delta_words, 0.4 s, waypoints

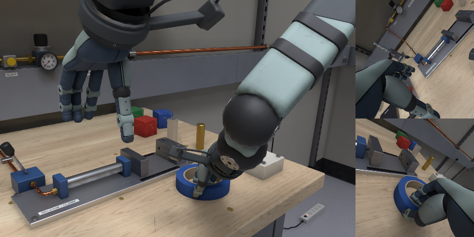R 47 309 547, -29 94 21, 15 -17 97, 10, tips 13 25 104, 18 50 105, 3 47 105, -11 51 102. L -83 116 354, 0 100 0, 66 0 -75, 81, tips 13 10 103, 18 -89 104, 3 -89 105, -11 -90 102. Camera 328, 1 29 96, 100 -3 0

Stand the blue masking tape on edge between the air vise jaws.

R left 1 up 35 away 2 tipnear 6 cw 2 tipleft 4 close 10t501524491i499485494m501491496r501496499 L right 0 tipaway 0
